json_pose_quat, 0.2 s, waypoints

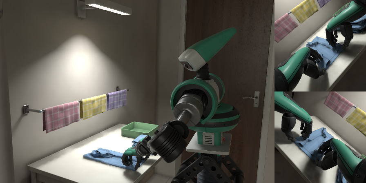R 331 39 847, 20 16 -97, 94 23 24, 28, tips 15 25 124, 21 68 125, 4 68 125, -13 69 121, -27 71 109. L 333 148 847, 17 -18 -97, -89 40 -23, 28, tips 15 -25 124, 21 -68 125, 4 -68 125, -13 -69 122, -27 -71 109. Base. Camera -149 1234 1414, 39 -91 -15, -92 -40 1
{"right": {"position": [0.331, 0.039, 0.847], "rotation": [0.033, 0.608, 0.783, 0.126], "gripper": 0.028, "thumb": [0.015, 0.025, 0.124], "index": [0.021, 0.068, 0.125], "middle": [0.004, 0.068, 0.125], "ring": [-0.013, 0.069, 0.121], "little": [-0.027, 0.071, 0.109]}, "left": {"position": [0.333, 0.148, 0.847], "rotation": [0.024, -0.535, 0.835, -0.124], "gripper": 0.028, "thumb": [0.015, -0.025, 0.124], "index": [0.021, -0.068, 0.125], "middle": [0.004, -0.068, 0.125], "ring": [-0.013, -0.069, 0.122], "little": [-0.027, -0.071, 0.109]}, "base": [0.000, 0.000, 0.000]}

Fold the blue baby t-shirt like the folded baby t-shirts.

{"right": {"position": [0.331, 0.039, 0.838], "rotation": [0.032, 0.608, 0.783, 0.126]}, "left": {"position": [0.333, 0.148, 0.838], "middle": [0.004, -0.069, 0.125]}}
